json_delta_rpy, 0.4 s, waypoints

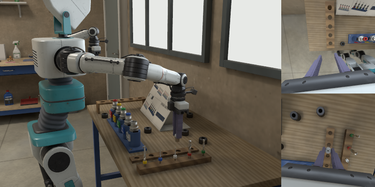R 477 -388 94, 0 0 -100, -18 -98 0, 25. L 350 409 293, 0 0 -100, -2 -100 0, 54. Base. Camera -201 -1365 580, 44 87 -24, 89 -45 -1

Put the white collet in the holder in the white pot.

{"right": {"position": {"x": -63.4, "y": 66.6, "z": 96.1}, "rotation": {"roll": 0.1, "pitch": 0.3, "yaw": 0.0}, "grip": 0.00}, "left": {"position": {"x": 0.0, "y": 0.0, "z": 0.1}}}
